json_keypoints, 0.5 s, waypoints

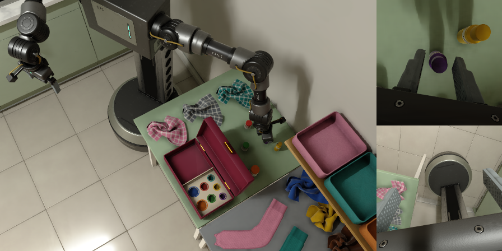R 540 -17 535, 0 0 -100, 0 -100 0, 110. L 64 815 74, -20 31 -93, 83 55 0, 38. Base. Camera 889 772 1753, -36 -18 -91, -51 86 3
{"right": {"points": [540.0, -16.6, 654.9, 540.0, 48.4, 534.9, 539.9, -81.6, 534.9]}, "left": {"points": [88.5, 778.2, 185.2, 88.0, 831.2, 73.7, 40.0, 799.4, 73.7]}, "base": [0.0, 0.0, 0.000]}

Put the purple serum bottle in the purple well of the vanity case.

{"right": {"points": [540.0, -16.5, 654.8, 540.0, 48.5, 534.8, 540.0, -81.5, 534.9]}, "left": {"points": [88.6, 778.6, 184.9, 86.8, 830.8, 73.4, 41.2, 800.5, 73.4]}}
